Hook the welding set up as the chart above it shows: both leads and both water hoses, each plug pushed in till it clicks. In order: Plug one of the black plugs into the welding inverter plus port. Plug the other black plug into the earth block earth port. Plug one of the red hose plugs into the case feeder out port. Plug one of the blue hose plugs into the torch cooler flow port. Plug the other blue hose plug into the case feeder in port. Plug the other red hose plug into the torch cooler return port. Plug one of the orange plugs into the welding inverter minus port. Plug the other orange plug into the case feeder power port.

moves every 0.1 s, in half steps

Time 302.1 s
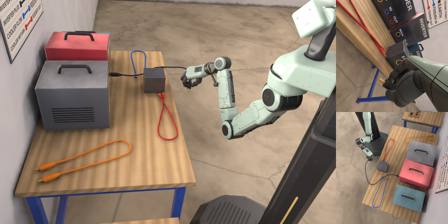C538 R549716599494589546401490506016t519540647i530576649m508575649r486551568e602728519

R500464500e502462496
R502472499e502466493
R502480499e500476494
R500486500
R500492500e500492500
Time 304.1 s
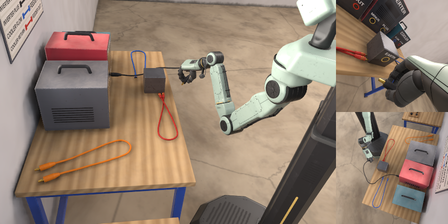C538 R543711602499596528417484553016t519540647i530576649m508575649r486551568e597719517

R488504508490526506500
R488502508490524506500
R488502508491524508500
R488502508491526508500
R488504508490526506500
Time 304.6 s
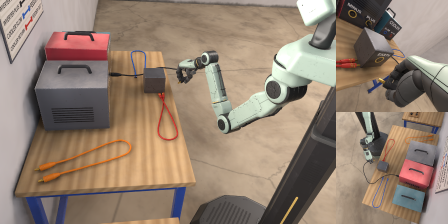C538 R539713604498598518433485573016t519540647i530576649m508575649r486551568e593718517

R488504508490526506500
R490502506490526506500
R490502506490526506500
R488502508491524508500
R488504508491524508500
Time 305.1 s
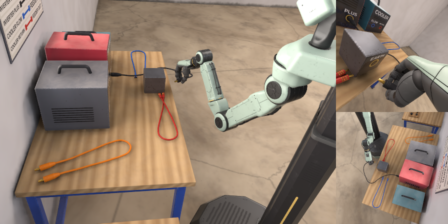C538 R536714605495599509452489587016t519540647i530576649m508575649r486551568e590716519

R490504506490526506500
R490504506490526506500
R490504506490526506500
R490504506490524506500
R490504506491520505500
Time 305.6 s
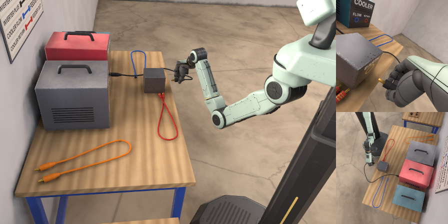C538 R533715607489599500477498597016t519540647i530576649m508575649r486551568e586713521

R493502504494516505500
R496500501495512504500
R498500501
hold
R500500500
hold
